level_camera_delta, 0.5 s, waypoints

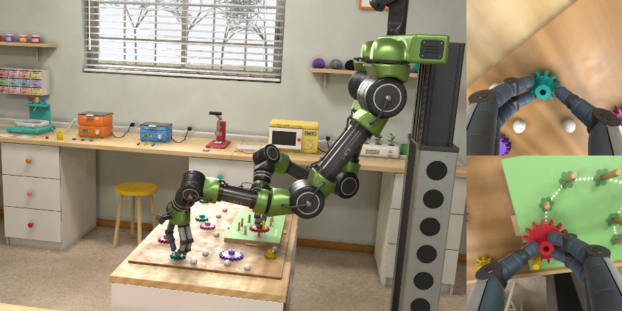R 118 595 1782, 0 100 0, 22 0 98, 12, tips 0 -15 145, 12 13 146, -12 15 147. L -149 636 1607, 0 100 0, -65 0 76, 27, tips 0 23 146, 12 -22 147, -12 -22 147. Base. Camera 1434, 1 20 98, 100 -4 0

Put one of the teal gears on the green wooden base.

R500525500500500500488t500506498i500496498m500493497 L500500500500500500501t500500500i500500500m500500500 B500500500
